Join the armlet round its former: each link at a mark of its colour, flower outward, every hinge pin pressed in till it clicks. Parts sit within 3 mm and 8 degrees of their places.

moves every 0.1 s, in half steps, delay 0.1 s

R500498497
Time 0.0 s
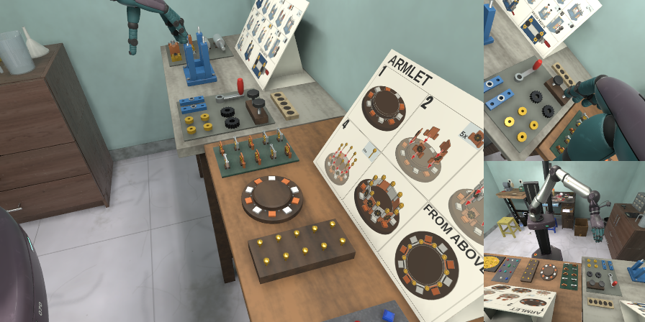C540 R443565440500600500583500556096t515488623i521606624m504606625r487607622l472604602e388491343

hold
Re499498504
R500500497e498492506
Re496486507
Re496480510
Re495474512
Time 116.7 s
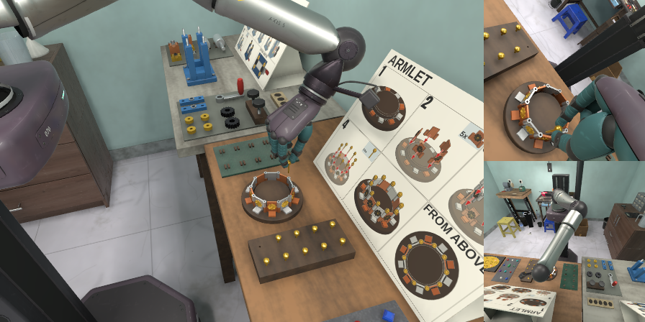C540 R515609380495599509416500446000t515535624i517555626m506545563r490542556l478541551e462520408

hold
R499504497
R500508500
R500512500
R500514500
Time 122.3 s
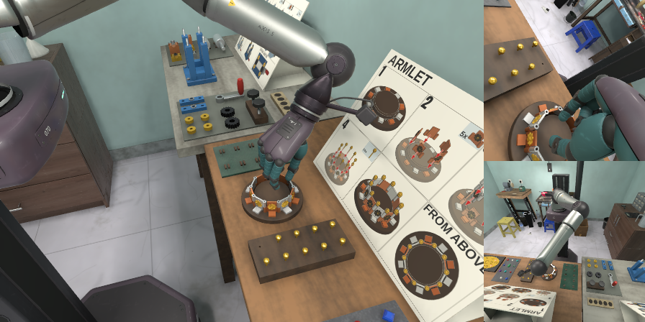C540 R511613364493599508430501428011t515529624i516565626m507544574r490540566l479540559e459519411

R477508370499434502500
R482520400499448502500
R488528439497468501500
R494528467
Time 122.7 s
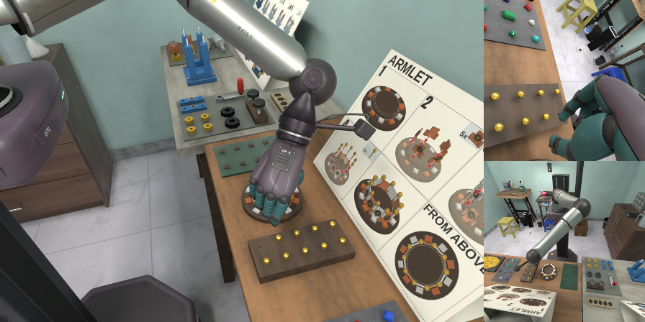C540 R507614344490599505459500409011t515529624i516565626m507544574r490540566l479540559e458518411

R496518488498494499500
R498510495
hold
hold
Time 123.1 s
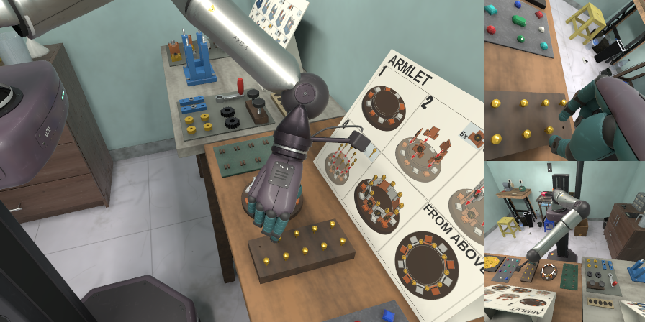C540 R507617342489599504463500407011t515529624i516565626m507544574r490540566l479540559e459520411

hold
hold
R501506498
R501512498501498498500
R501518496
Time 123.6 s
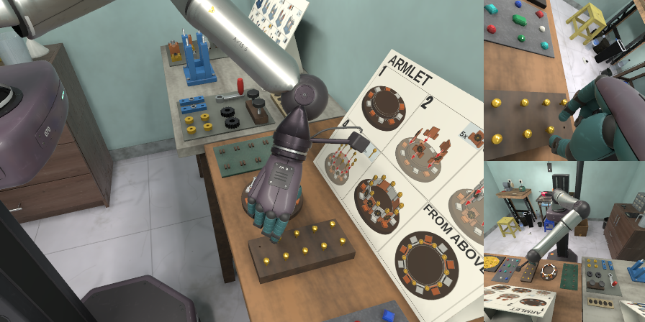C540 R507618342489599504463500407011t515529624i516565626m507544574r490540566l479540559e459521411

R501520498
R499518497
R499514497
R499508497
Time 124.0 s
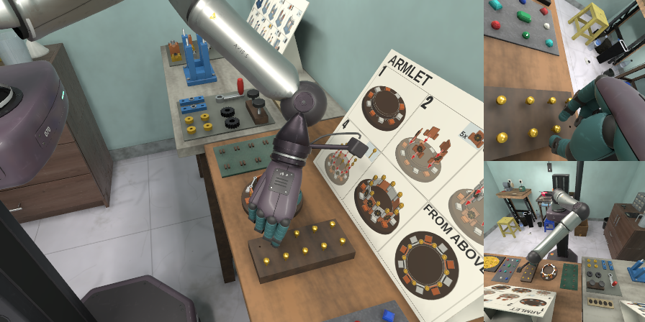C540 R507622342490599504464500407011t515529624i516565626m507544574r490540566l479540559e459522411

R499506497t500505500i500495500
hold
Rt499505500i500494500
Rt500504500i501494500
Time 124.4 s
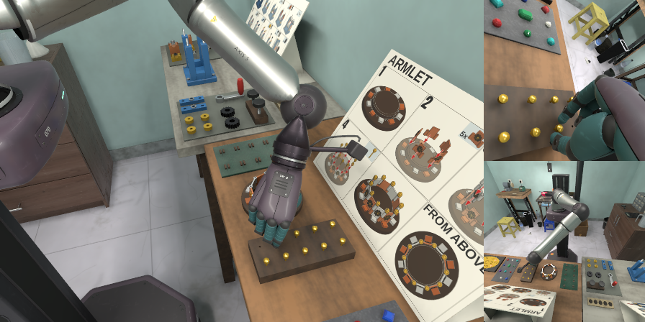C540 R507622342490599504464500407004t515534624i516560626m507544574r490540566l479540559e459523411

Rt500504500i501494500
Rt500505500i501494500
Rt500505498i500494498r500500499
Rt501510496i502489495m500500497r500500497l500500498
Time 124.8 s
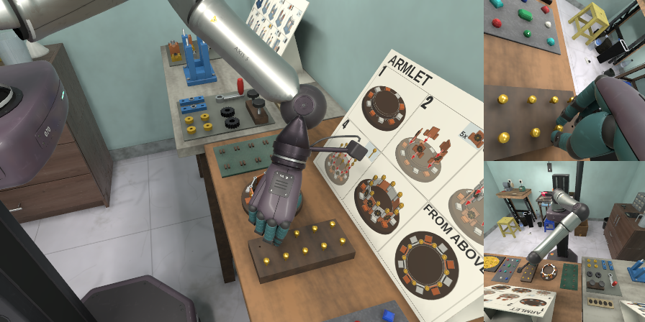C540 R507622342490599504464500407000t515535625i516557627m507544574r490540566l479540559e459523411

R499498497t502514494i503485493
R499490497m500500497r500500497l501500497
R498476499m500500497r500500497e493490506
R499446504m500500497r500500497l501500498e487472510
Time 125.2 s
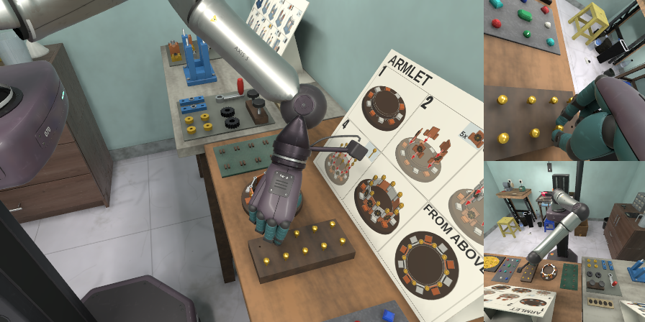C540 R507621342490599504464500407000t515536624i517556625m507544570r490540562l479540556e459522411

R499422513t502514496m500500497r500500497l500500498e479454515
R501416539e470450522
R504428571m500500497r500500497l500500498e460458529
R507454611e453478537
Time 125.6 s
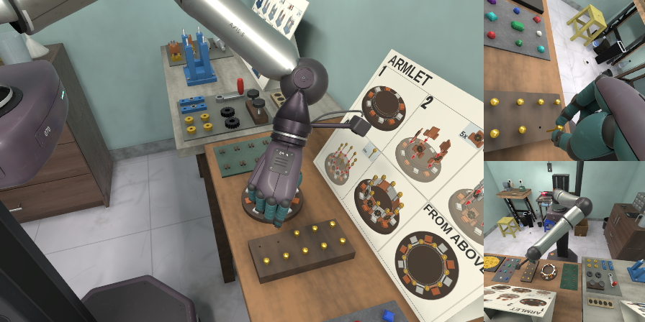C540 R507609347490599504464500407000t515536624i517556625m507544567r491540559l479540554e455515414

R509476639m500500497r499501498l500501498e449494540
R509490655e450504538
R507498654e459510531
R504504629m500501498r500501499l500501499e470512522
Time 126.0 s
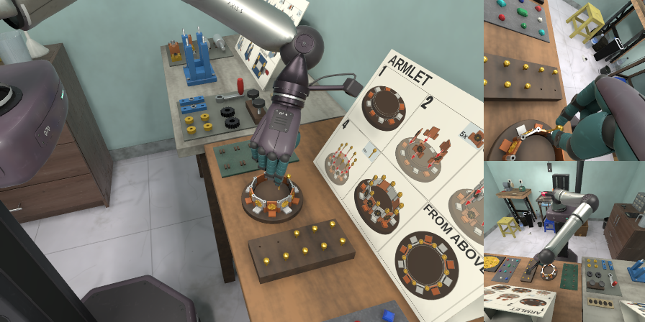C540 R509606370490599503464500407000t515536624i517556625m507544564r490541557l479541552e447515421

R502512596e481516514
R501516556
R501516529t503514495r500502499
hold
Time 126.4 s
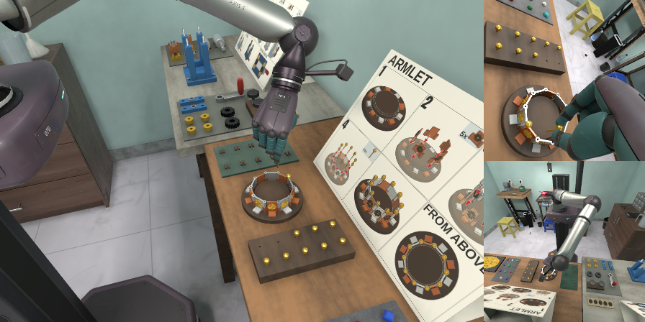C540 R510608383490599503464500407000t515536624i517556625m507545562r490542556l478542551e445517423

hold
hold
hold
R500504500
R499508502
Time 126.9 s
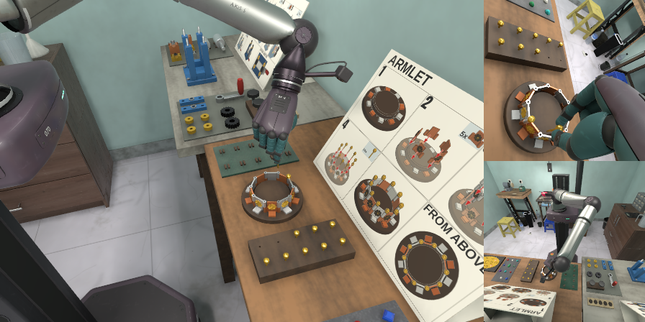C540 R510609384490599504464500407000t516536624i517556625m507545562r490543556l478542551e445518422

R499514502
R499514502
R500514500
R500512500
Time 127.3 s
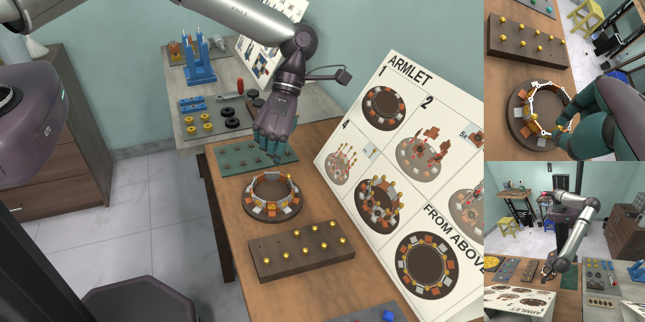C540 R510612384490599504464500407000t516536624i517556625m507545562r490543556l478542551e445519422

R499510497
R499508497
R499506497
R499504497
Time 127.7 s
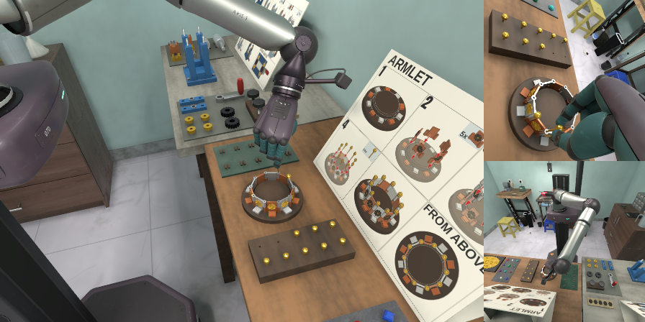C540 R510613384490599504464500407000t516536624i517556625m507545562r490543556l478542551e446520422

hold
hold
hold
R496504499
R496510499
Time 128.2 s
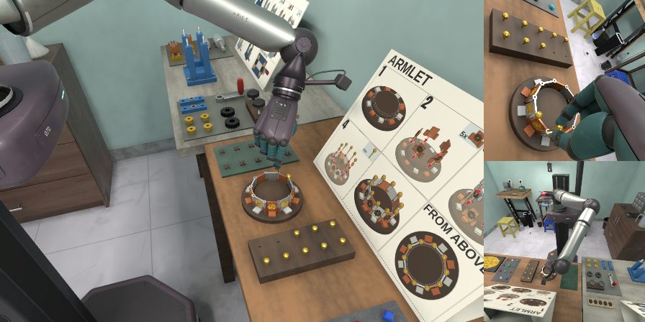C540 R510614384490599504464500407000t516536624i517556625m507545562r490543556l478542551e446520422

R499514497
R499514497
R499512497
R499512497t503511497i501490497
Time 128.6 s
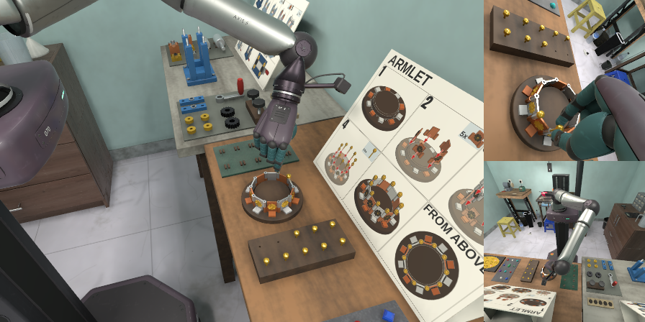C540 R510616384490599504464500407000t516536624i517556625m507545562r490543556l478542551e446522422

Rt501504499i500497499
Rt500499500i500501500
Rt500496500i500502500
Rt500495500i500504500
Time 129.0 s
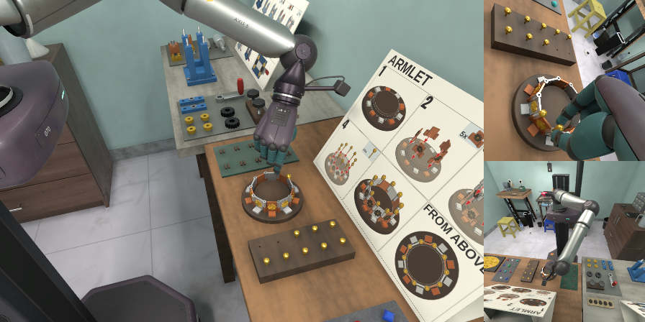C540 R510617384490599504464500407002t516534624i517558626m507545562r490543556l478542551e447522422

Rt500493500i499508499m500499505r500498504l500499504
Rt500496500i499506499m500499504r500499504l500499503
Ri499503500m500499507r500498506l501498506
R498496499t499500500m500500504r500500504
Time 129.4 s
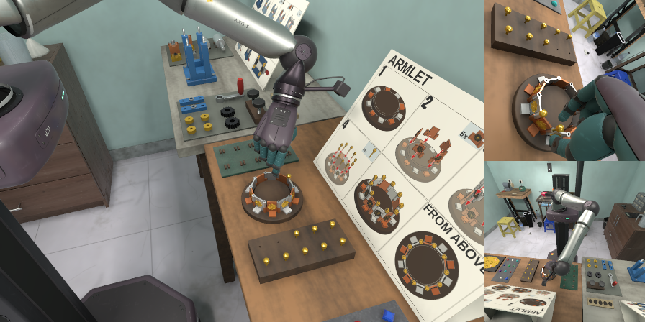C540 R510617384490599504464500407010t516529624i516565625m507544567r490541560l478540555e447522422

R498494499r500500503l500500503
R499490497m500500502r500500502l500500502
R498484495r500500502
R497480492501502498500m499500502
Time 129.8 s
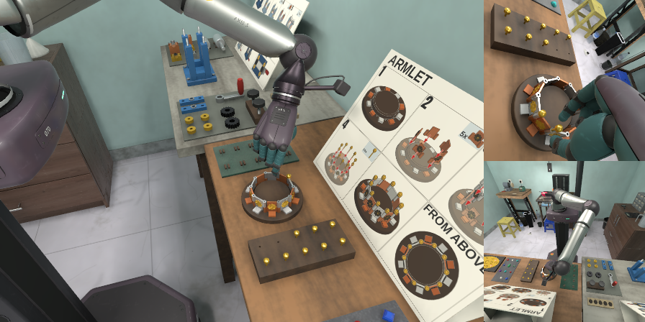C540 R510616384490599504464500407010t515529624i516565625m507543571r490541564l479539559e446522422

R494478487m499500502r500499501l500500501
R493480480m500500502r500499501
R492486477500500500500m500500502
R493494480
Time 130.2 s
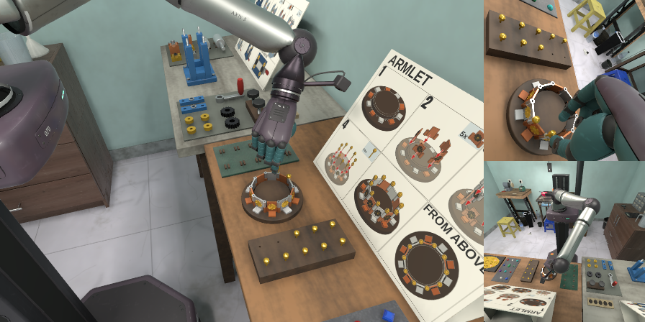C540 R509613382491599504463500407010t515529624i516565625m506543573r490540566l478539560e446519422

R493500484
R497504492
R498510495
R499514497
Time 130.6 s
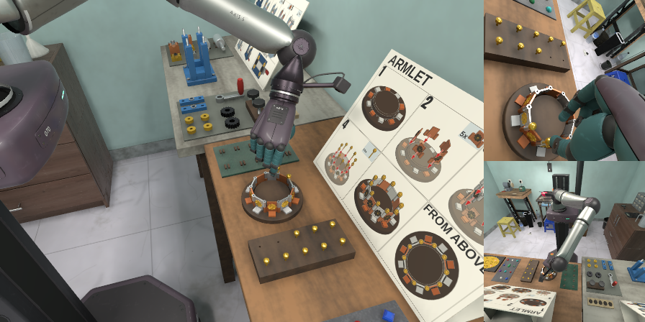C540 R509614380491599504463500407010t515529624i516565625m506543574r490540566l478539560e446519422

R499516497
R498518499t501500500
R498522499
R498524499
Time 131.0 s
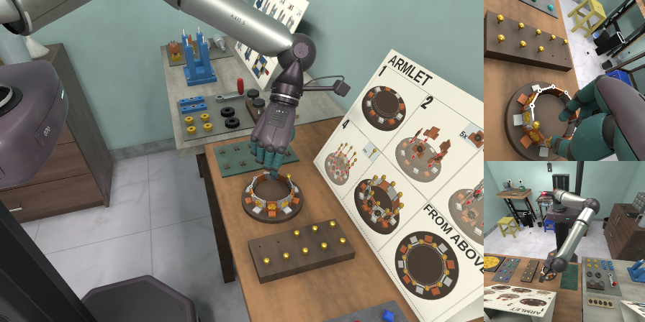C540 R509616381491599504463501407010t514529624i516565625m506543574r490540566l478539560e446520422

R497520497
R497514497t502499501
hold
Rt503499501
hold
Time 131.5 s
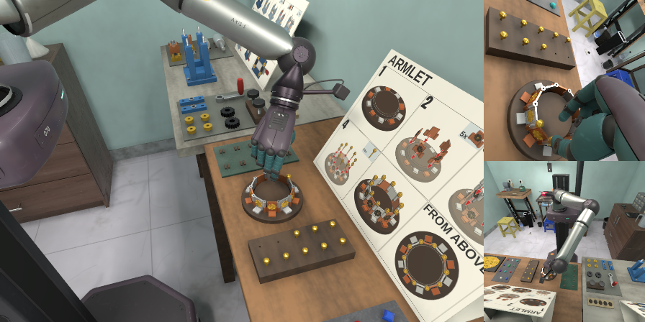C540 R509617381491600504463501407010t514529624i516565625m506543574r490540566l478539560e447521422

hold
R495500496
R496490494497498501500t503499501e496506505
R500478478497492501500t503499501
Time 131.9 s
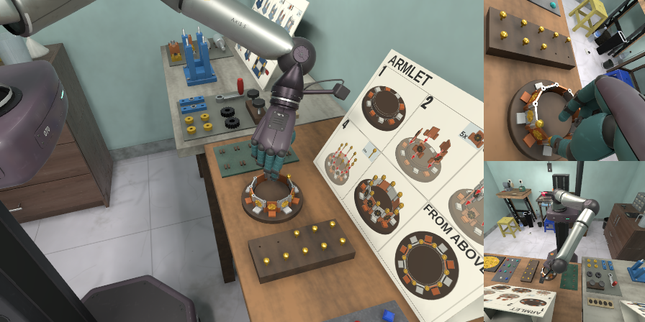C540 R509617381491599505463501407010t514529624i516565625m506543574r490540566l478539560e446521422

R504468458497480501500t503499501
R513470419500460500500t501500500
R521478383500442500500t498501499
R526490355499430502500
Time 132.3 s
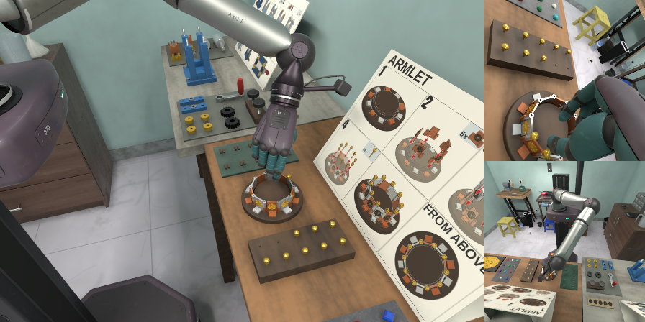C540 R510613373490599503476500403011t517528625i516565625m506543574r490540566l478539560e446517422

R527496347499426502500
R522510364497434501500
R516520395498448499500
R509528435498466499500
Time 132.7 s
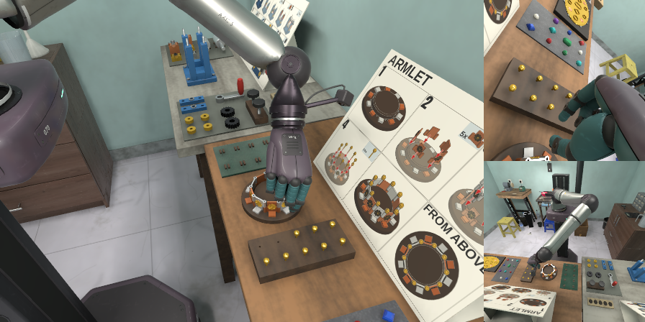C540 R515613350488599499514500401010t515529624i516565625m506543574r490540566l478539560e452513417

R503526465
R500518485
R499510493
hold
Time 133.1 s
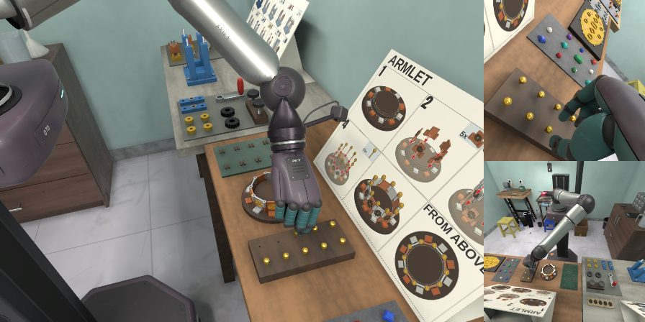C540 R515617344489599497525500403010t515529624i516565625m506543574r490540566l478539560e454514415

hold
hold
hold
R501506498501500498500e499510502
R501514498e499518504
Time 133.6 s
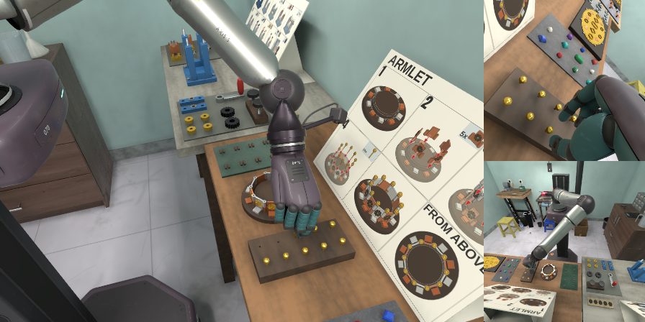C540 R515617344489599497525500403010t515529624i516565625m506543574r490540566l478539560e454515415

R501520498
R500522500
R498520499
R499516497
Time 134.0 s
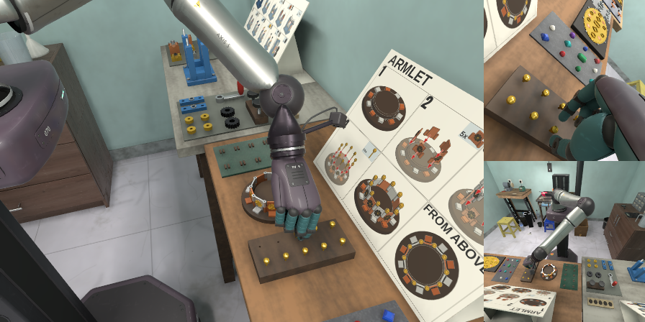C540 R516621344490599497525500403010t515529624i516565625m506543574r490540566l478539560e454518415

R499510497
R499506497t500504500i500495500
hold
Rt500504500i500495500
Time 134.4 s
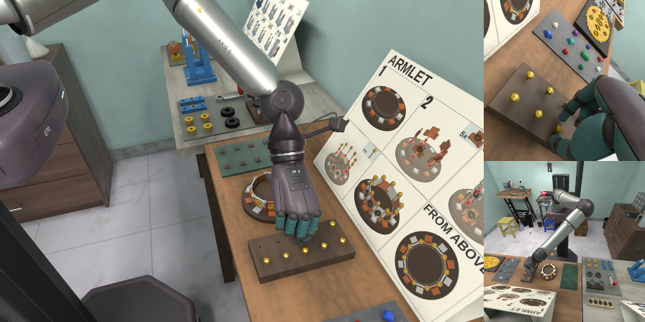C540 R516622344490599497525500403007t515531624i516562626m506543574r490540566l478539560e454519415

Rt500504500i501494500
Rt500504500
Rt500504500i501494500
Rt500502499i500496498
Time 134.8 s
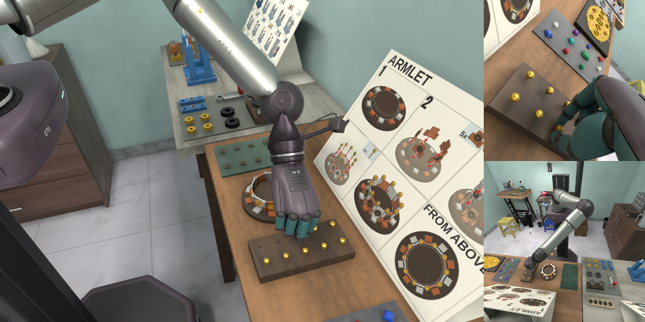C540 R516623344490599497525500403001t515535625i516557626m506543574r490540566l478539560e454519415

Rt501507497i501491496m500500498r500500499l501500498
Rt501513495i502486494m500500497r500500497
Rt501514496m500500497l501500497
R498498499t501513496m500500497r500500497
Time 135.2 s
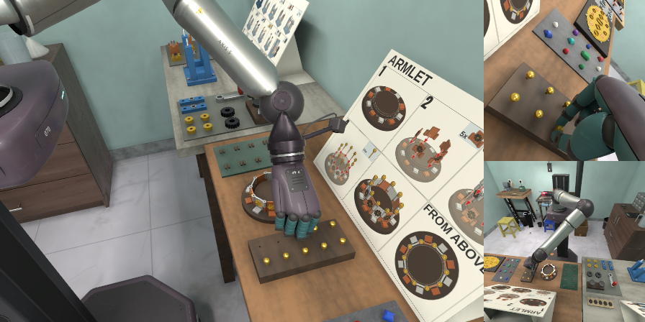C540 R516623344490599497525500403000t515536624i516556625m506544572r490540564l479539558e454519415

R498490499m500500497r500500497l500500498
R498476499m500500497r500500497l500500498
R497448503m500500497r500500497l500500498
R494422510m500500497r500500497l501501498
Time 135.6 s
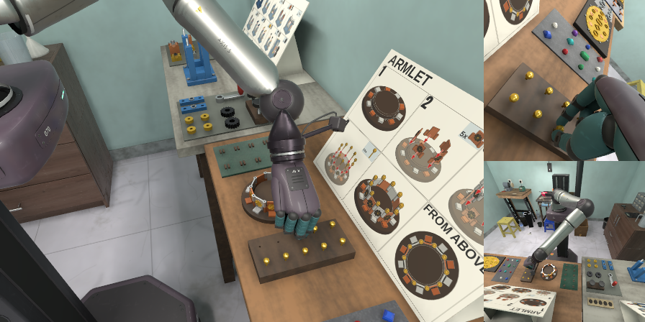C540 R516621344490599497525500403000t515536624i516556625m506544568r490540560l479539555e454517416

R486416535
R476428566m500500497r500501498l500501498
R465454604
R455476633
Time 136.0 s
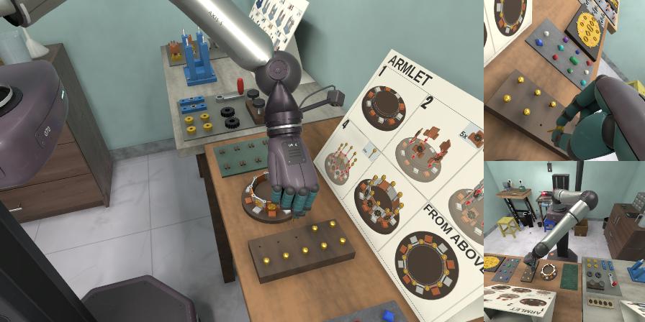C540 R514608351490599497525500403000t515536624i516556625m506544565r491541557l479541552e445508421

R452490647m500501498r499501499l500501499
R452498647
R458504621e422514538
R468512591r500502499
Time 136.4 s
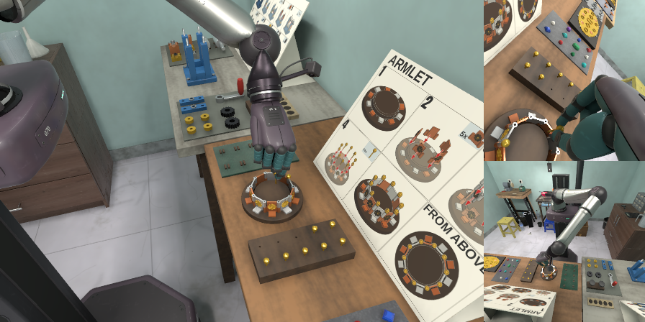C540 R506607375490599497525499403000t515536624i516556625m506545563r490542556l478542551e430509429

R481516553
R490516526
R494512509
hold
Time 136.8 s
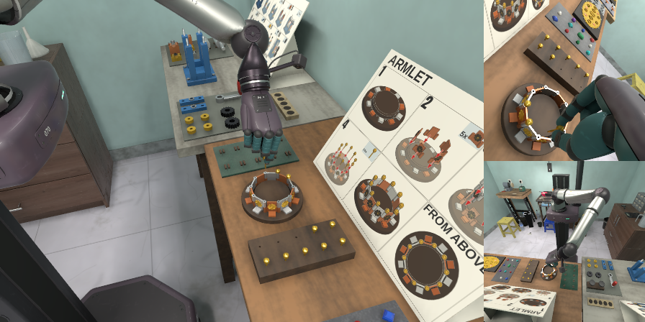C540 R503609384490599497525499403000t515536624i516556625m506545563r490543556l478542551e426511431

hold
hold
hold
R500504500
R499508502
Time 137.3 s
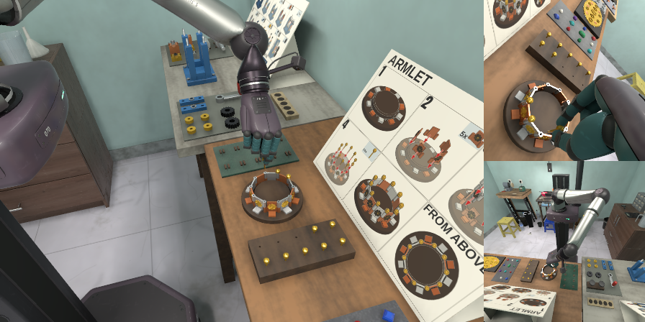C540 R503610384490599497525500403000t515536624i516556625m506545563r490543556l478542551e426511431

R501512503
R499512502
R500512500
R498510499
